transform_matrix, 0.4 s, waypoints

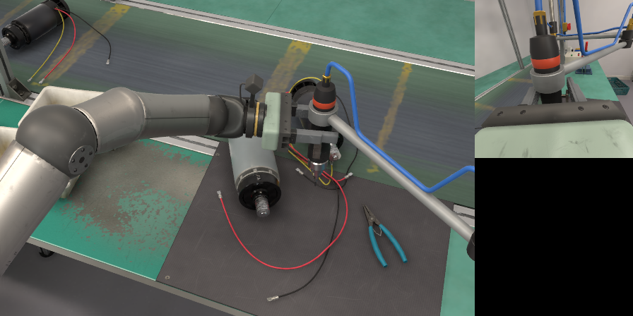R 735 -373 265, 30 -95 -7, -95 -30 -1, 52. Base. Camera -70 -536 975, 66 28 -70, 38 -93 -2
matrix: 0.013 -0.953 0.302 0.735 -0.066 -0.302 -0.951 -0.373 0.998 -0.008 -0.067 0.265; gripper: 0.052
base: 0.000 0.000 0.000

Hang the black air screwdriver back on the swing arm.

matrix: 0.011 -0.975 0.220 0.740 -0.069 -0.221 -0.973 -0.438 0.998 -0.005 -0.070 0.242; gripper: 0.051
